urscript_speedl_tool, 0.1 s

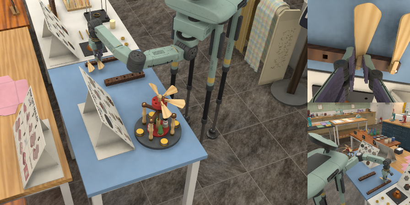R -319 1379 1817, -2 100 4, -84 0 -54, 12. Base. Camera 1430, 2 70 72, 100 -2 0

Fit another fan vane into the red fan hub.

speedl(in_tool([-0.002, -0.005, -0.044, 0.00, -0.02, -0.04]), a=5)
rq_move(238)
set_base([0.000, 0.000, 0.00])
